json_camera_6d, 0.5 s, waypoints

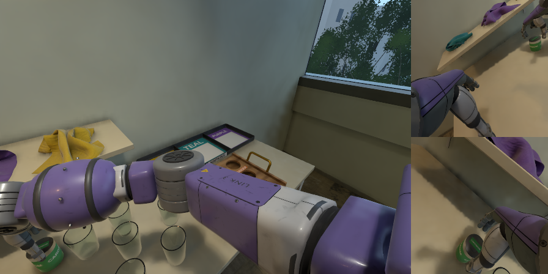R -419 262 417, 1 88 48, -79 -29 54, 76, tips 15 1 124, 24 93 125, 6 93 125, -10 41 66. L -534 363 8, 0 87 49, 66 37 -66, 96, tips 15 12 123, 21 -106 124, 4 -106 125, -13 -107 122. Base. Head -41 29. Camera 1323, 0 -87 -49
{"right": {"position": [-0.419, 0.262, 0.417], "rotation": [-0.613, 0.386, -0.690, -0.790, -0.286, 0.542], "gripper": 0.076, "thumb": [0.015, 0.001, 0.124], "index": [0.024, 0.093, 0.125], "middle": [0.006, 0.093, 0.125], "ring": [-0.010, 0.041, 0.066]}, "left": {"position": [-0.534, 0.363, 0.008], "rotation": [0.755, -0.324, 0.571, 0.656, 0.374, -0.656], "gripper": 0.096, "thumb": [0.015, 0.012, 0.123], "index": [0.021, -0.106, 0.124], "middle": [0.004, -0.106, 0.125], "ring": [-0.013, -0.107, 0.122]}, "base": [0.000, 0.000, 0.000], "head": [-0.722, 0.515]}

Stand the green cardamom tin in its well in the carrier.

{"right": {"position": [-0.419, 0.286, 0.433], "rotation": [-0.613, 0.384, -0.691, -0.790, -0.294, 0.538], "gripper": 0.076, "thumb": [0.015, 0.001, 0.124], "index": [0.024, 0.093, 0.125], "middle": [0.006, 0.092, 0.125], "ring": [-0.010, 0.041, 0.065]}, "left": {"position": [-0.534, 0.363, 0.008], "rotation": [0.755, -0.325, 0.570, 0.656, 0.374, -0.655], "gripper": 0.096, "thumb": [0.015, 0.012, 0.123], "index": [0.021, -0.106, 0.124], "middle": [0.004, -0.106, 0.125], "ring": [-0.013, -0.107, 0.122]}, "base": [0.000, 0.000, 0.000], "head": [-0.722, 0.515]}
